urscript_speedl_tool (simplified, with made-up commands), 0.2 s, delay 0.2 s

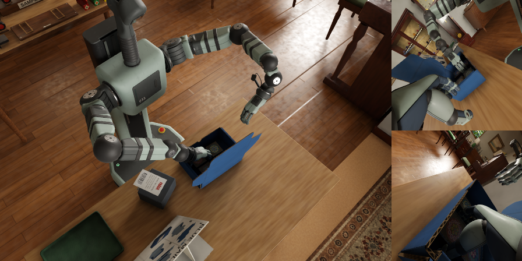R 26 1223 629, 3 100 -6, 79 1 61, 71, tips 12 -3 105, 18 83 105, 3 79 105, -11 82 102. L 240 1099 781, -6 100 -6, 68 9 73, 44, tips 13 -10 104, 18 -68 105, 4 -67 105, -11 -68 102. Base. Camera 2017, 1 84 54, 100 -1 0

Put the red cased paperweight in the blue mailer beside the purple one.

right: speedl(in_tool([-0.012, -0.002, -0.165, 0.00, 0.00, 0.00]), a=5)
right: rq_move(24)
right: set_thumb([0.000, 0.000, 0.000])
right: set_index([0.000, 0.000, 0.000])
right: set_middle([0.000, -0.007, -0.005])
right: set_ring([0.000, 0.000, 0.000])
left: speedl(in_tool([-0.002, 0.001, 0.001, 0.00, 0.00, 0.00]), a=5)
left: rq_move(115)
left: set_thumb([0.000, 0.000, 0.000])
left: set_index([0.000, 0.000, 0.000])
left: set_middle([0.000, 0.000, 0.000])
left: set_ring([0.000, 0.000, 0.000])
set_base([0.000, 0.000, 0.00])
